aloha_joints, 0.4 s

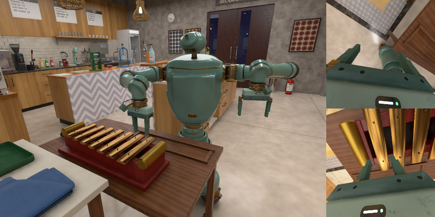R joints 105 27 -90 64 127 -112 92, 643 -212 198, 1 -1 -100, -33 -94 0, 53. L joints 116 63 -94 113 138 -116 90, 468 299 242, -1 -1 -100, 0 -100 1, 110. Torso joints 228. Base. Camera 1352 42 555, -93 -20 -32, -20 98 -3
[2.024, 1.092, -1.636, 1.980, 2.411, -2.033, 1.571, 1.00, 1.837, 0.475, -1.574, 1.111, 2.219, -1.947, 1.609, 0.48, 0.228, 0.000, 0.000, 0.000]

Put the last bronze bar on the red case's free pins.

[2.025, 1.091, -1.637, 1.979, 2.411, -2.034, 1.572, 1.00, 1.923, 0.597, -1.613, 1.478, 2.317, -1.968, 1.858, 0.72, 0.228, 0.000, 0.000, 0.000]
